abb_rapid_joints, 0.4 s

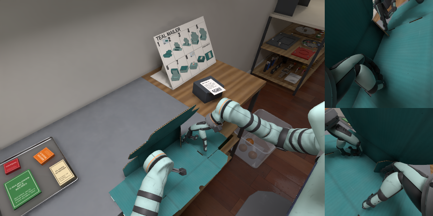R joints 29 32 -17 119 79 -104 74, 448 -117 888, -22 38 -90, 97 22 -14, 61, tips 13 -10 103, 13 89 104, 5 37 62. L joints 45 30 -41 107 62 -90 51, 484 40 848, -1 0 -100, -80 60 1, 1, tips 15 -29 89, 15 -50 89, 5 -36 62. Torso joints 235. Base. Camera 170 332 1575, 52 -51 -68, -70 -72 0
T_ROB_R: MoveAbsJ [29.3,32.1,-17.4,119.4,78.9,-103.9,74.5], vmax, fine, tool0;
T_ROB_R: g_MoveTo 60.6;
T_ROB_R: Set_thumb [12.5,-10.3,102.9];
T_ROB_R: Set_index [13.5,89.3,103.7];
T_ROB_R: Set_middle [5.1,36.5,62.0];
T_ROB_L: MoveAbsJ [44.8,29.6,-41.4,107.3,61.5,-90.3,50.7], vmax, fine, tool0;
T_ROB_L: g_MoveTo 1.0;
T_ROB_L: Set_thumb [14.6,-29.5,88.8];
T_ROB_L: Set_index [15.4,-49.9,89.1];
T_ROB_L: Set_middle [5.4,-36.3,61.6];
Set_torso [235.1];
Set_base [0.0,0.0,0.0];

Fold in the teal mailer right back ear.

T_ROB_R: MoveAbsJ [29.5,32.1,-17.5,119.3,78.9,-104.0,74.5], vmax, fine, tool0;
T_ROB_R: g_MoveTo 61.4;
T_ROB_R: Set_thumb [12.6,-10.4,102.9];
T_ROB_R: Set_index [12.5,93.4,100.7];
T_ROB_R: Set_middle [5.1,36.5,61.9];
T_ROB_L: MoveAbsJ [44.4,29.6,-41.7,106.8,61.2,-90.0,50.2], vmax, fine, tool0;
T_ROB_L: g_MoveTo 5.0;
T_ROB_L: Set_thumb [14.3,-26.7,90.5];
T_ROB_L: Set_index [14.5,-51.9,91.9];
T_ROB_L: Set_middle [5.4,-36.4,61.8];
Set_base [-0.2,0.0,0.0];
